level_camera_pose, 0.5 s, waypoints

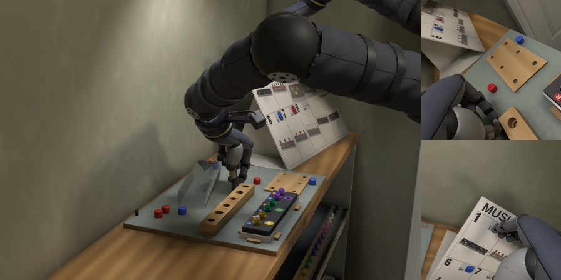R 174 187 1406, 0 100 0, -74 0 68, 96, tips 15 -12 123, 21 106 124, 4 106 125, -13 107 122, -28 104 102. L 67 418 1197, 3 100 5, -52 6 -85, 0, tips 15 -38 124, 17 -55 125, 6 -43 69, -10 -40 61, -21 -39 55. Camera 446, 1 27 96, 100 -3 0
R544547602500600500426500568096t500500500i500500500m500500500r500500500l500500500 L517605549503600505448506415000t500500500i500500500m500500500r500500500l500500500

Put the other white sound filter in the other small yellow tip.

L517595549t501494498i501505498m500500498r500499499l500500499
